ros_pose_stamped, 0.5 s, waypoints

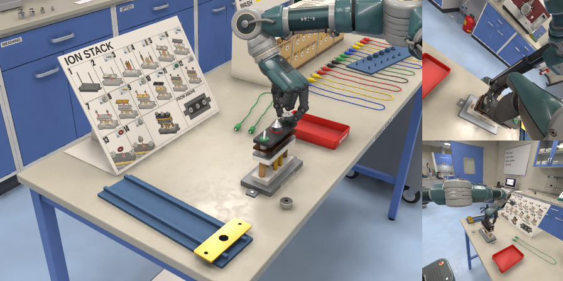R 438 -425 143, 1 1 -100, -98 18 -1, 17, tips 15 29 124, 24 62 125, 7 61 125, -10 41 57, -22 41 52. Base. Camera 167 528 636, 38 -78 -50, -90 -44 0
pose: {position: {x: 0.4376, y: -0.4254, z: 0.1425}, orientation: {x: -0.641, y: 0.768, z: 0.001, w: 0.007}}
gripper: {position: 0.0173}
thumb: {thumb_x: 0.0154, thumb_y: 0.0290, thumb_z: 0.1241}
index: {index_x: 0.0242, index_y: 0.0620, index_z: 0.1253}
middle: {middle_x: 0.0066, middle_y: 0.0607, middle_z: 0.1246}
ring: {ring_x: -0.0097, ring_y: 0.0411, ring_z: 0.0569}
little: {little_x: -0.0217, little_y: 0.0409, little_z: 0.0518}
base: {forward: 0.0000, left: 0.0000, turn_left: 0.000}

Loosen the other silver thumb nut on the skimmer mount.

pose: {position: {x: 0.4376, y: -0.4283, z: 0.1420}, orientation: {x: -0.963, y: 0.269, z: -0.006, w: 0.004}}
gripper: {position: 0.0027}
thumb: {thumb_x: 0.0164, thumb_y: 0.0560, thumb_z: 0.1141}
index: {index_x: 0.0216, index_y: 0.0470, index_z: 0.1201}
middle: {middle_x: 0.0059, middle_y: 0.0496, middle_z: 0.1196}
ring: {ring_x: -0.0107, ring_y: 0.0437, ring_z: 0.0554}
little: {little_x: -0.0217, little_y: 0.0419, little_z: 0.0508}
base: {forward: -0.0001, left: 0.0000, turn_left: -0.001}
